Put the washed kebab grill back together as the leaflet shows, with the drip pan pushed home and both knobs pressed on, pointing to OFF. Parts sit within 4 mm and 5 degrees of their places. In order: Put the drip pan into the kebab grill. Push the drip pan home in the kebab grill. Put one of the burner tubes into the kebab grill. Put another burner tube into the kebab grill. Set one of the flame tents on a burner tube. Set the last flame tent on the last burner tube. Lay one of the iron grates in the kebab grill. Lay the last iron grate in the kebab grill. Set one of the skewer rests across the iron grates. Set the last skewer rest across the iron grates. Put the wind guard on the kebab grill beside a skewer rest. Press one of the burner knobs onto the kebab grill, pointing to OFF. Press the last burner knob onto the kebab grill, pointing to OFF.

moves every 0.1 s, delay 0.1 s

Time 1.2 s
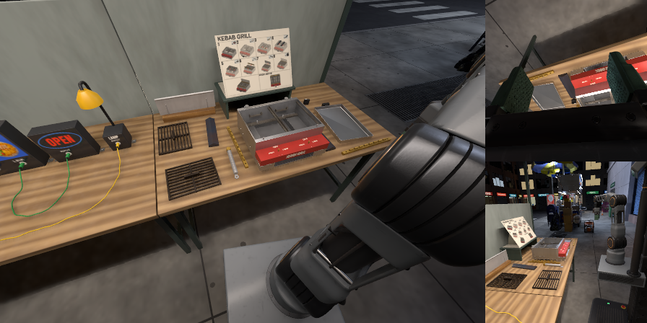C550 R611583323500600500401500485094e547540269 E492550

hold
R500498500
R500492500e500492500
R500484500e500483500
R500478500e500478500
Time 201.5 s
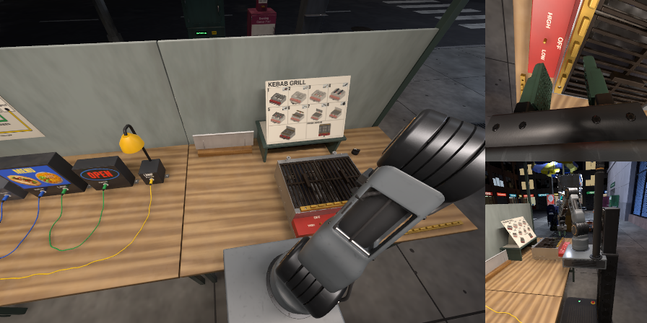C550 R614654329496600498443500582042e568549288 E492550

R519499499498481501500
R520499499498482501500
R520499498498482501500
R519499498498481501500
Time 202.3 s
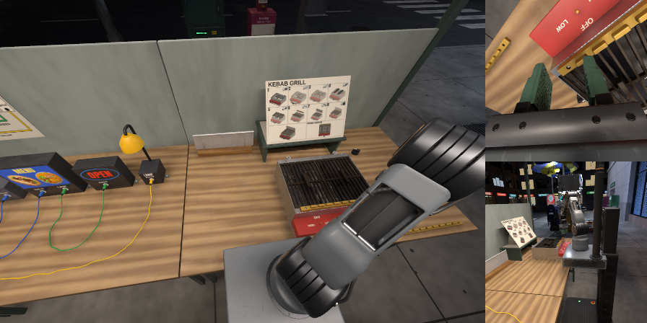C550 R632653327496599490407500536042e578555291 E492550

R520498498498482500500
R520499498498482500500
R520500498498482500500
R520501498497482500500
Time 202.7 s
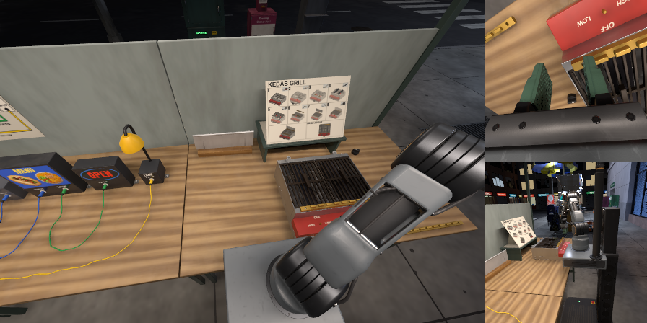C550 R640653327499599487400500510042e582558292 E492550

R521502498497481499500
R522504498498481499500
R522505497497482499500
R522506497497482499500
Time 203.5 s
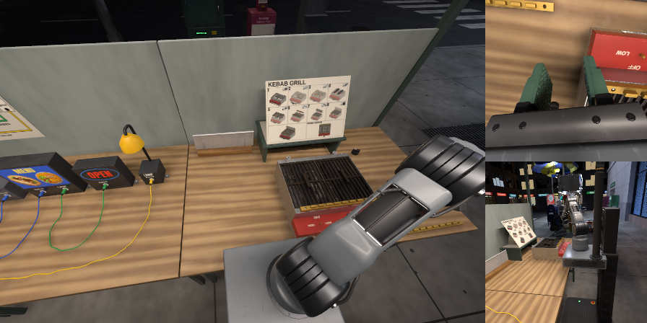C550 R659657324509598480410500456042e591567295 E492550

R523511495497482497500
R523511496497482497500
R524511496497482497500
R525512496497482497500
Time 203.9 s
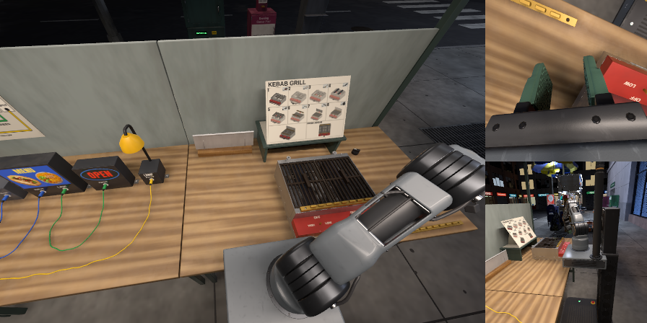C550 R669661322518596480425500434042e596572295 E492550

R524512497497482496500
R524511497498482496500
R524510497498482496500
R523509496498482496500
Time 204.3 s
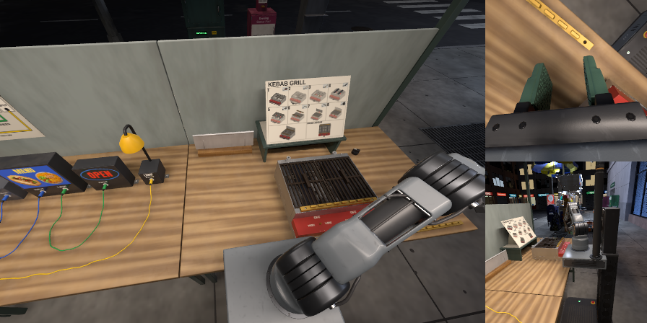C550 R680666321527594482445500416042e600578295 E492550

R523509497498482496500
R523510496499482496500
R524512496499482496500
R524514496499482496500
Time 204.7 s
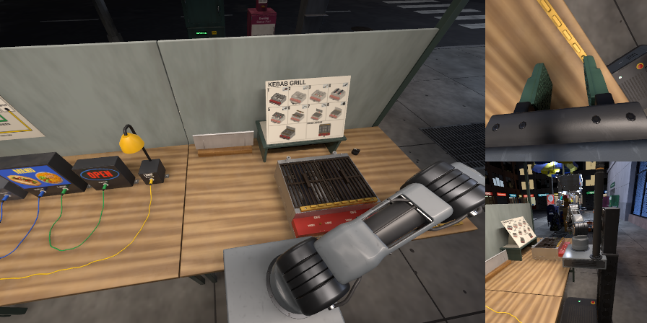C550 R688670319536593487466499406042e604583293 E492550

R525517497500482495500
R525520498500482495500
R525525498500484496500
R524530500501486496500
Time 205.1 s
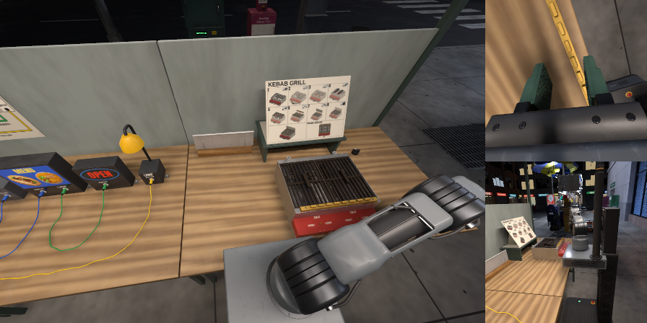C550 R700678318544590498496500400042e609592291 E492550

R520534501501489497500
R515534502501493498500
R511530503500496498500
R509525502500498498500
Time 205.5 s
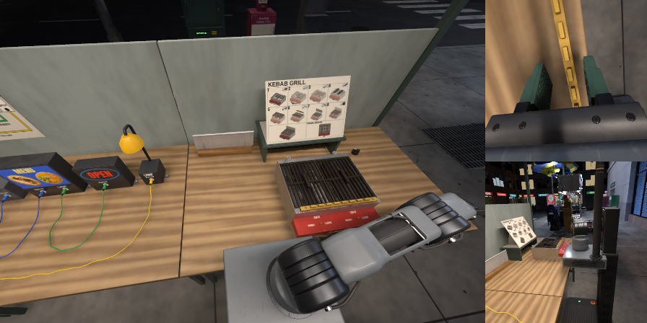C550 R709691318547588506513500401042e614609289 E492550

R506517502
R503511501501499499500
hold
hold
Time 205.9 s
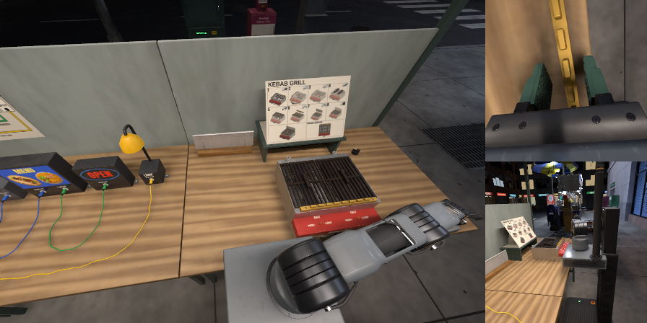C550 R712699319549587507515500401042e614621289 E492550

R500500500
hold
hold
hold
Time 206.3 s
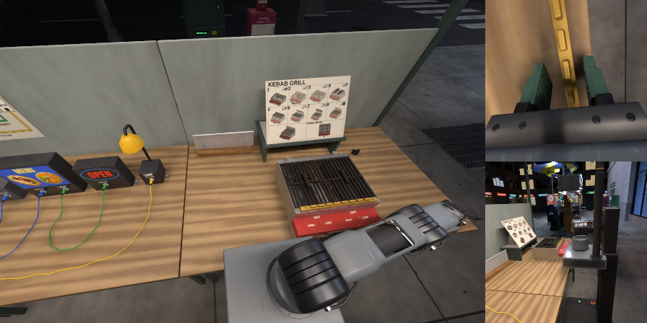C550 R712699319549587508516500401042e614621289 E492550

R500501500
R500502500
R500503499
R499503499
R499503499
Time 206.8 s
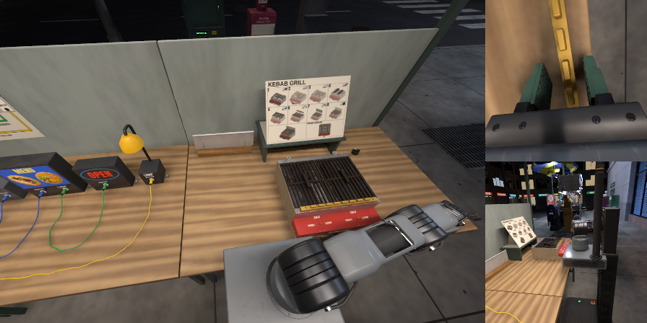C550 R712700319549587508516500401042e614622289 E492550

R500502500
R500502500
hold
hold
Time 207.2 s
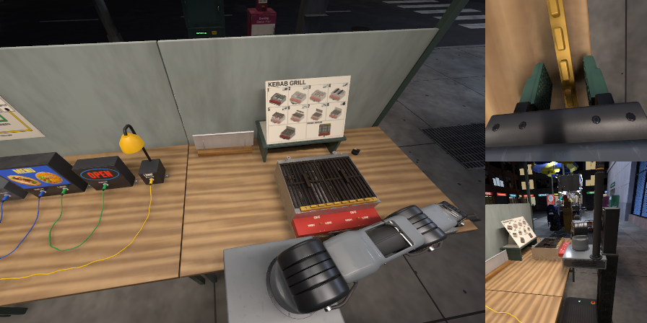C550 R712701318549587508516500401042e614623289 E492550

hold
R500500500500500500460
R500500500500500500460
R500500500500500500460
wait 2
R500500500500500500464
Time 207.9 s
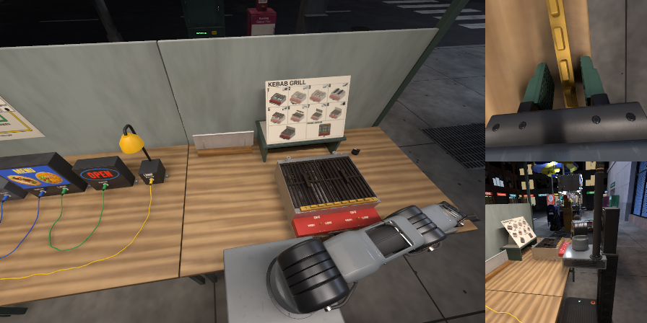C550 R712701318549587508516500401031e614623289 E492550

hold
hold
hold
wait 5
R500497500
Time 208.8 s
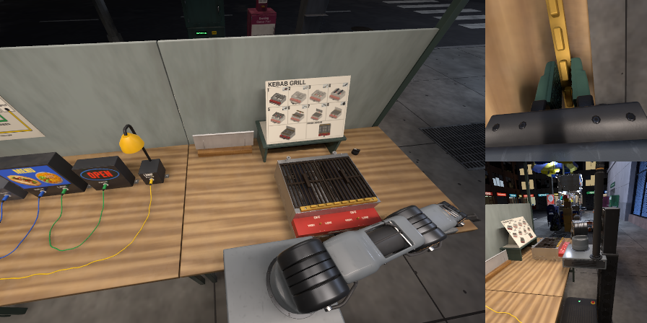C550 R712701318549587508516500401016e614623289 E492550

R500493499
R499485500
R498478501
R495471502
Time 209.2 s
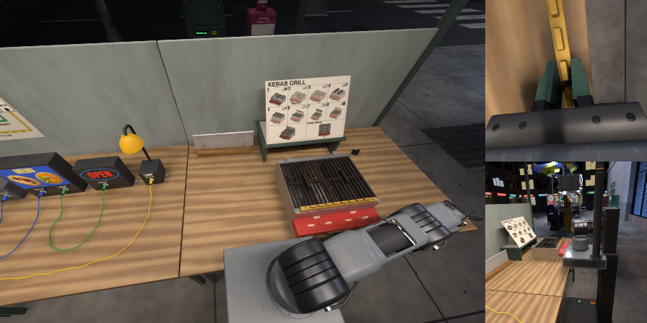C550 R711699318549587508516500401016e614619289 E492550

R493467503
R490465506
R489465509
R489466510
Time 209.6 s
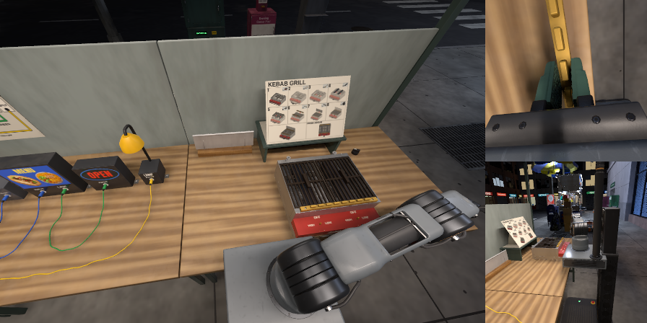C550 R708684320549587508516500401016e613604290 E492550

R489466509
R489466508
R489467508
R486469510
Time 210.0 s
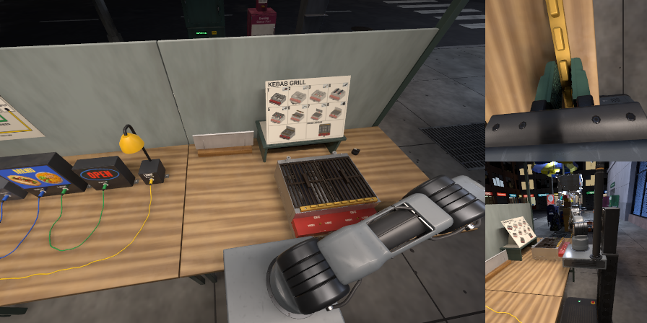C550 R704672323549587508516500401016e609591291 E492550

R482473512
R477478514
R472484517
R470490518
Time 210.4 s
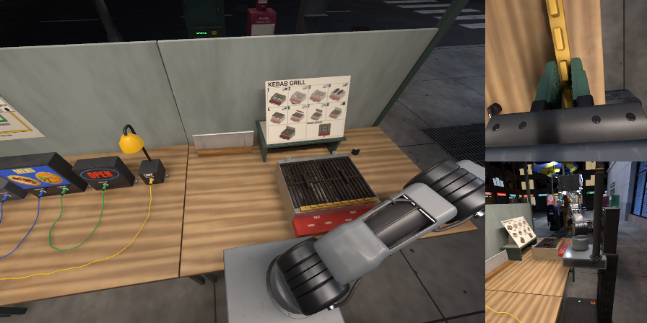C550 R695660329549587508516500401016e603580292 E492550

R469494518500501500500
R470496517
R470497518
R470496519
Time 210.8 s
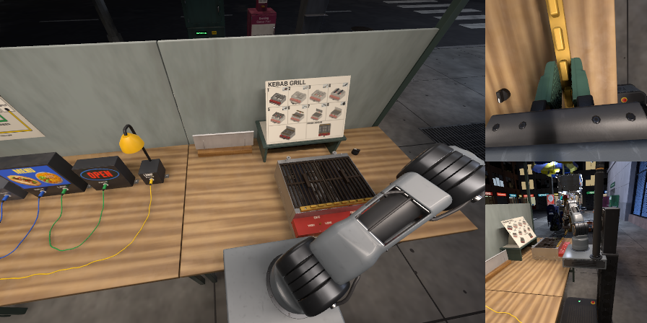C550 R684657336550587507515500401016e595572295 E492550

R469496519
R469497518
R469498518
R469497518
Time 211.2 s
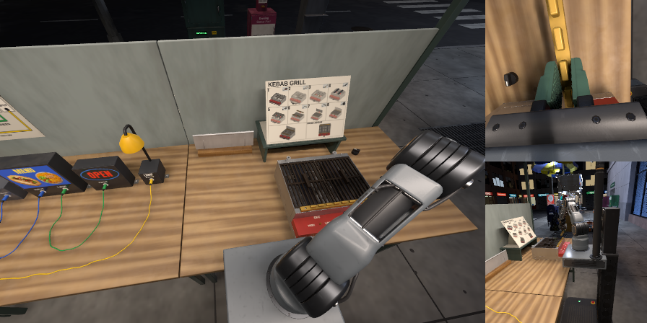C550 R669656345550587507515500401016e589567298 E492550

R469497518
R469496518
R469497519
R470497519
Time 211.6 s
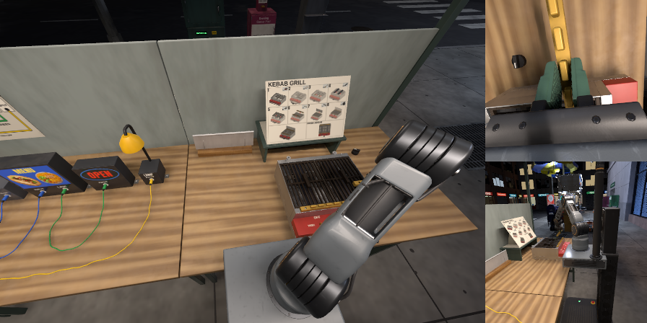C550 R656655353550587507515500401016e582563301 E492550

R470497519
R470496518
R470497517
R470498517
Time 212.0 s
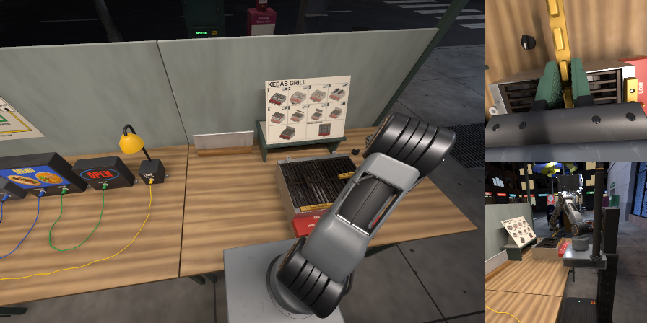C550 R645654360549587507515500401016e575561304 E492550

R470498519
R470497520
R469498521
R469499521
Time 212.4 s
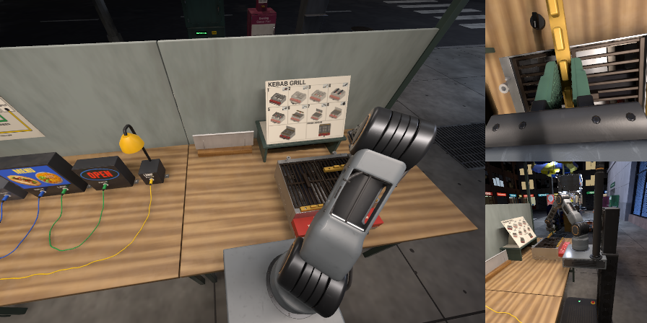C550 R630653369549587507515500401016e569560307 E492550

R469500521
R470500519
R470501519
R470502519500501501500
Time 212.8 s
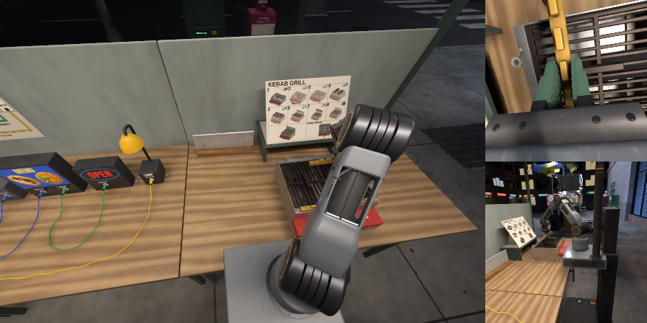C550 R617654377549587507515500401016e564560311 E492550

R469502520
R469502520500500500500
R469502519
R472505519
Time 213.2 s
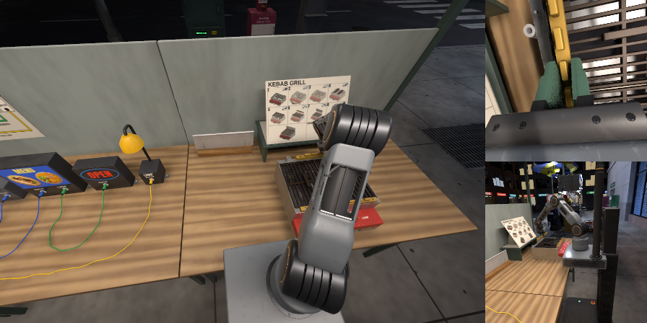C550 R604655386549587507514500401016e558563316 E492550

R475509517
R482513512
R489516507
R495514503
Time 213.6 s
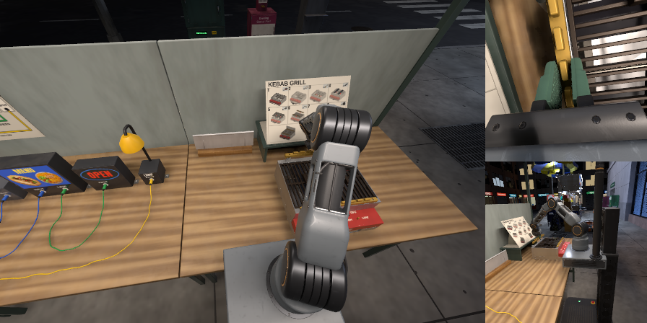C550 R595659392549587507514500401016e554567321 E492550

R498509501
R499504500
R500500500
hold
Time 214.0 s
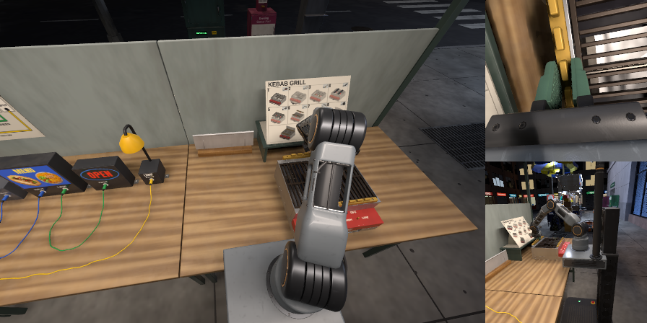C550 R594663393549587507514500401016e554569323 E492550

hold
R500499500
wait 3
R499501499
R499502498
R499502498
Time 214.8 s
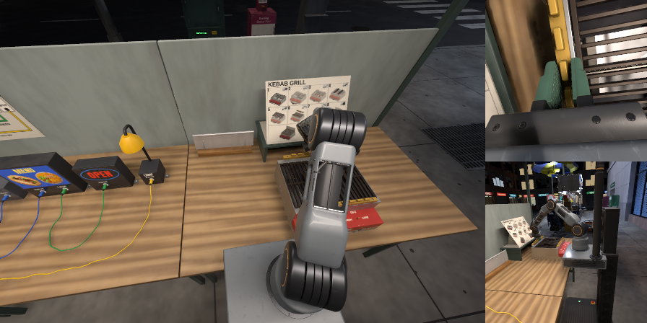C550 R594663393549587507514500401016e554569323 E492550

R499501498
hold
hold
R500499500
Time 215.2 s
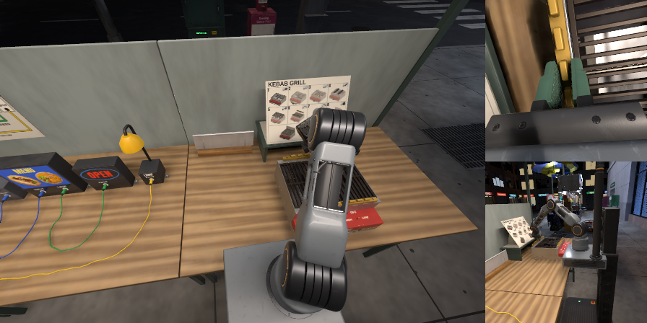C550 R593664392549587507514500401016e554569323 E492550

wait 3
R500500500
R500501500
R500502499
R499501499
R499501500
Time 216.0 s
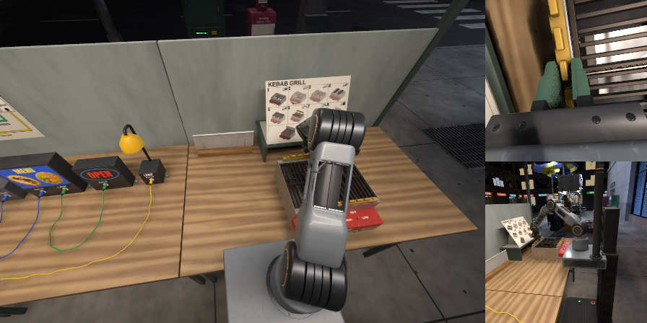C550 R593665392549587507514500401016e554570323 E492550

R499501500
R499502500
R499502500
R500502500
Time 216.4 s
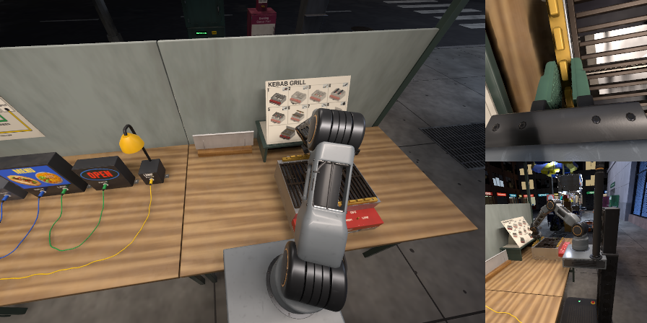C550 R593666392549587507514500401016e554570324 E492550

hold
R500501500
R500501500
R500502500
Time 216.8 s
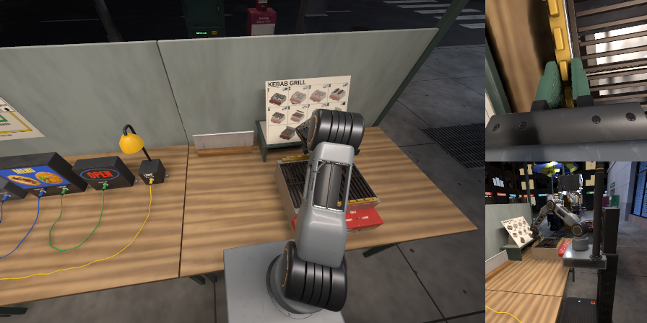C550 R593667392549587507514500401016e554571324 E492550

R500501499
R500502499
hold
hold
R500499500
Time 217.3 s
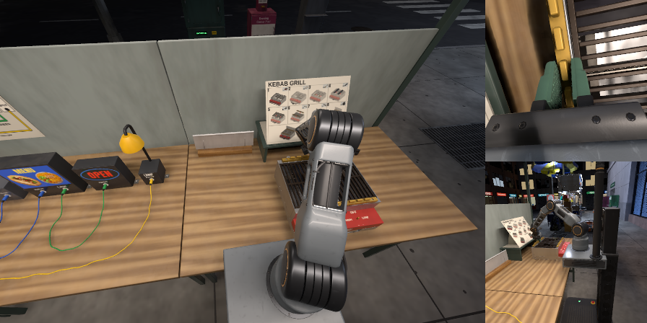C550 R593667392549587507514500401016e554571324 E492550

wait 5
R500500500
hold
hold
R500501500500500500526
hold
hold
hold
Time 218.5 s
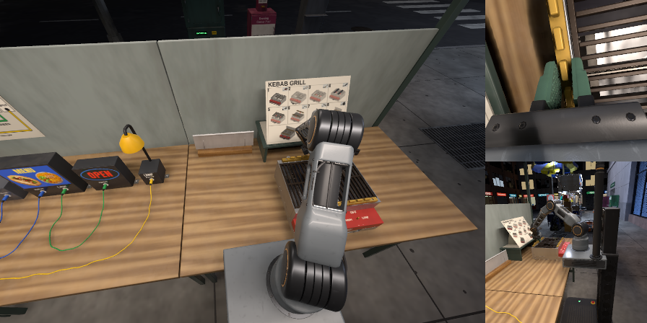C550 R593668392549587507514500401021e554571324 E492550

hold
hold
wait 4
R499497500
R499492500
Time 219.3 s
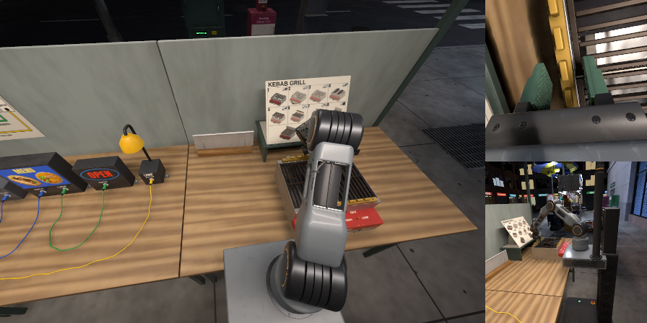C550 R593668392549587507514500401042e554571325 E492550

R498485500
R496480499
R489475499500500501500
R481474498501499503500
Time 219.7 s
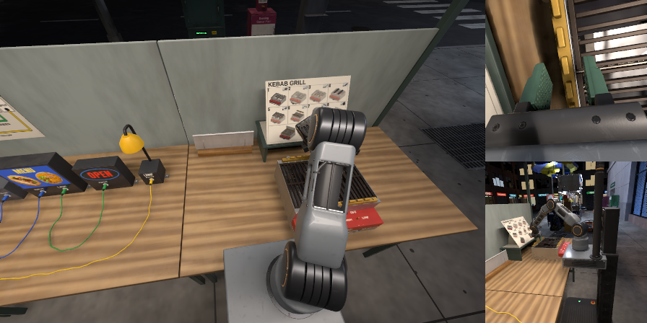C550 R592662392549587507514500401042e553568322 E492550

R472479498501499504500
R466487497502499505500
R462493498502499506500
R461496498502499507500
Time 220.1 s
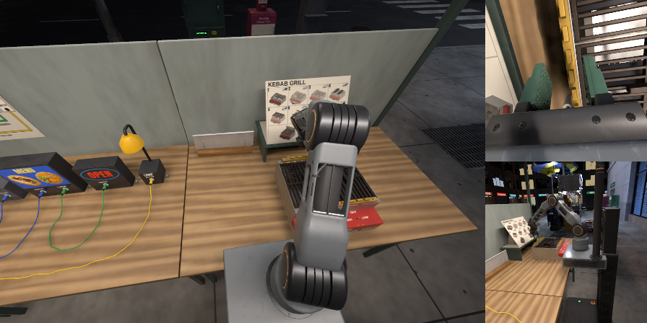C550 R581653391544589509515503401042e548561317 E492550

R460499497502498507500
R460499497503498507500
R460499497502499506500
R461498497502499506500
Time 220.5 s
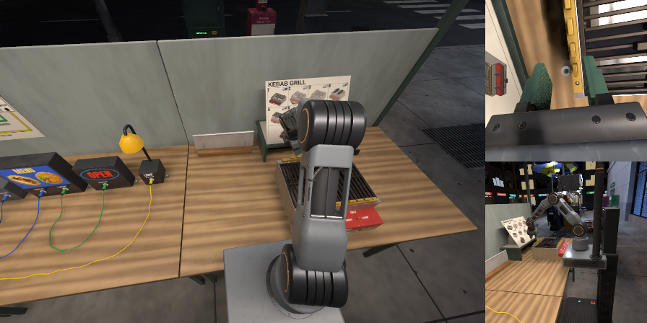C550 R564652390535593514517508402042e543558313 E492550

R461497497502499507500
R461496497503499507500
R461498497503499507500
R460499498503499507500
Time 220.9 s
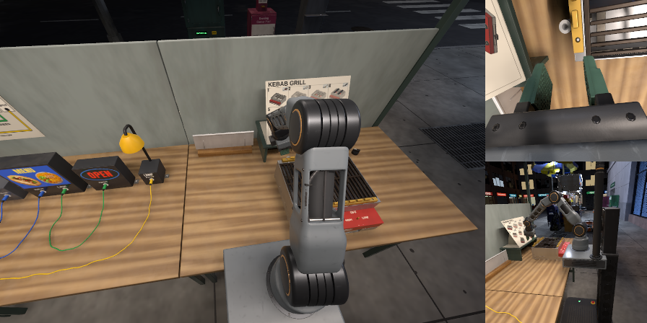C550 R549651389528595517517512402042e538555310 E492550

R460499498502499507500
R459498498502499507500
R460498498503500507500
R460499499503500507500
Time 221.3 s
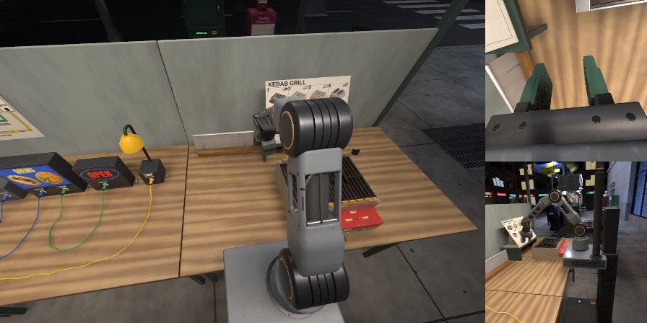C550 R530650388517596521517518403042e533554308 E492550

R461500503503499506500
R461501508503499506500
R463502513503500506500
R466503518503500505500
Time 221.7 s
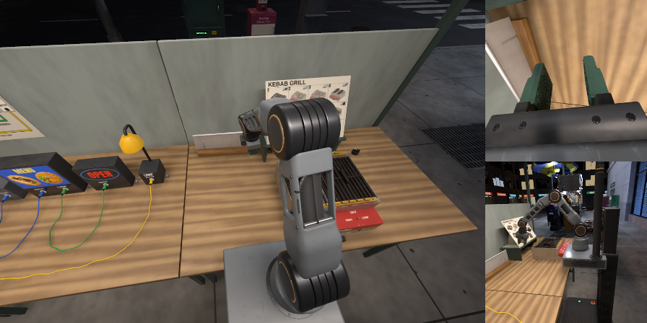C550 R513650389508596526516525404042e528555308 E492550

R470504523504500504500
R473505527504500504500
R475506529504500503500
R477506531504500503500
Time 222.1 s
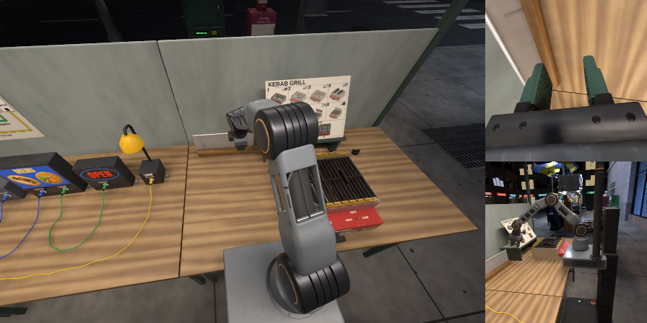C550 R501652397503595530514530405042e523561314 E492550

R478505531504500503500
R478505531504500503500
R478505530504500502500
R477505529503500502500
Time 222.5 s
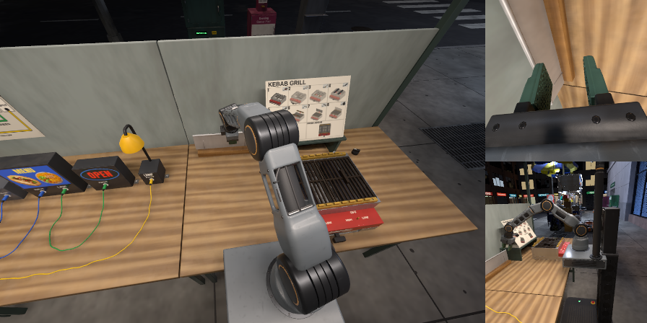C550 R491654409499594535512535407042e518571322 E492550

R480505526503500502500
R484505521503500502500
R489503514
R493501509501500501500
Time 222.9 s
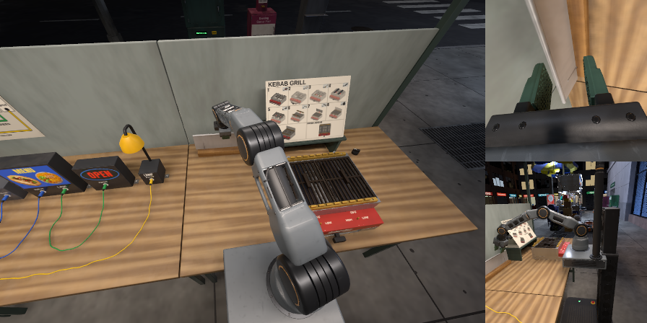C550 R481657422496592539511539409042e514583328 E492550

hold
hold
hold
B501500500
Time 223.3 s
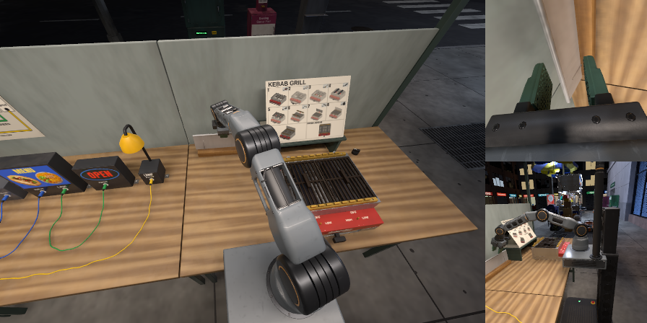C550 R479657424495592540511540409042e513587329 E492550

B507500500
B517500500
B520500500
R500502502500500500500 B513500499
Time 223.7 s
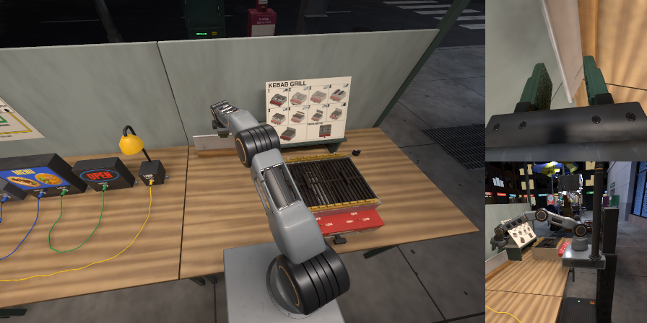C550 R479656425495591540511541409042e513586330 E492550

hold
hold
hold
hold
